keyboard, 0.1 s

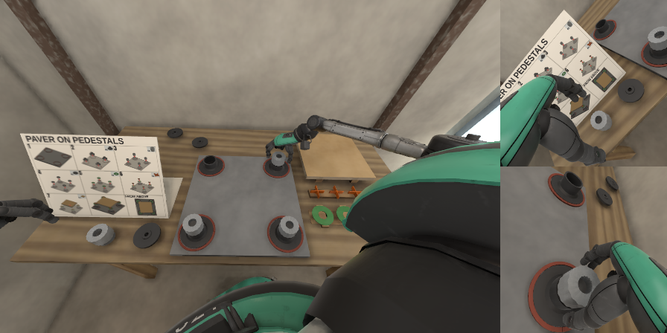R 141 516 518, 0 100 0, -92 0 40, 77, tips 15 1 125, 23 92 126, 6 93 126, -10 40 66, -21 39 60. L -438 353 110, 0 100 0, -29 0 -96, 84, tips 15 2 124, 23 -96 126, 6 -96 125, -10 -40 66, -21 -39 59. Base. Head -28 45. Camera 585, 2 74 67, 100 -3 0

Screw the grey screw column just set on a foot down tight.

R> a1 q7 x1
